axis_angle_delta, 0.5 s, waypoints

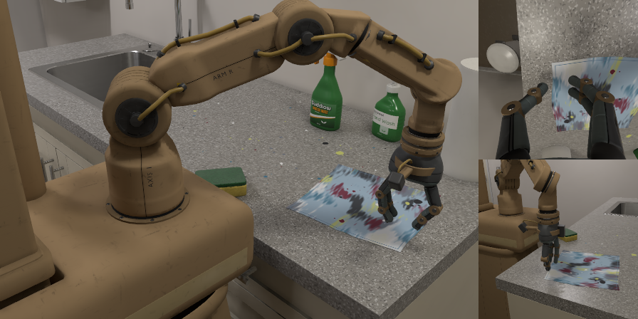R 389 -233 56, -1 3 -100, -19 98 3, 28, tips 0 -21 122, 10 20 123, -10 20 123. Camera -255 -535 505, 60 65 -46, 73 -68 0

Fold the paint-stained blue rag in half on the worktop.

position: 0.3 -0.8 -0.3; rotation: -0.50 -0.73 0.46 0.6; gripper: 2.8; thumb: 0.0 0.0 0.0; index: 0.0 0.0 0.0; middle: 0.0 0.0 0.0
